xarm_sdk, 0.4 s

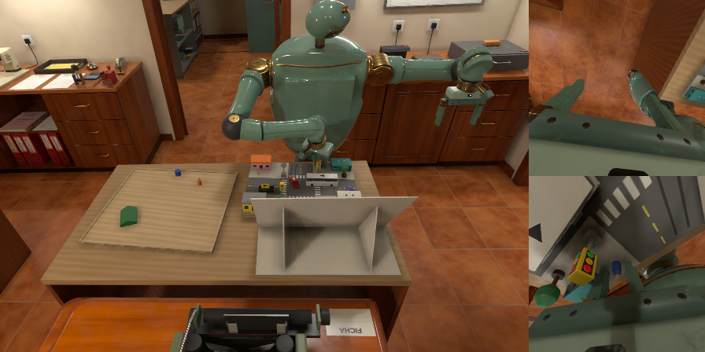R 290 3 37, -25 18 -95, -56 -83 -1, 28. L 340 458 243, 0 0 -100, 0 -100 0, 110. Base. Camera 1379 -170 812, -79 -4 -61, -2 100 -4
right.set_servo_cartesian([289.9, 2.8, 37.5, -179.5, 17.8, -33.7])
right.set_gripper_position(220)
left.set_servo_cartesian([339.8, 457.8, 242.7, 180.0, 0.0, 0.0])
left.set_gripper_position(850)
base.move(0.0, 0.0, 0.0)

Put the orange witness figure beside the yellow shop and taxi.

right.set_servo_cartesian([289.8, 2.9, 67.3, -179.5, 17.8, -33.7])
left.set_servo_cartesian([339.7, 457.7, 242.7, 180.0, 0.0, 0.0])
base.move(0.0, 0.1, 0.0)
